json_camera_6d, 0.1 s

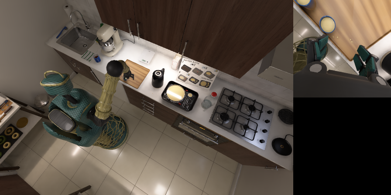R -208 -235 1649, 4 23 97, 100 -7 -2, 85. Base. Camera 1544, -3 -40 -92
{"arm": {"position": [-0.208, -0.235, 1.649], "rotation": [-0.060, -0.970, 0.234, 0.997, -0.067, -0.023], "gripper": 0.085}, "base": [0.000, 0.000, 0.000]}

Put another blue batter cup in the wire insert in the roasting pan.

{"arm": {"position": [-0.255, -0.262, 1.671], "rotation": [-0.074, -0.971, 0.227, 0.997, -0.078, -0.008], "gripper": 0.085}, "base": [0.000, 0.000, 0.000]}
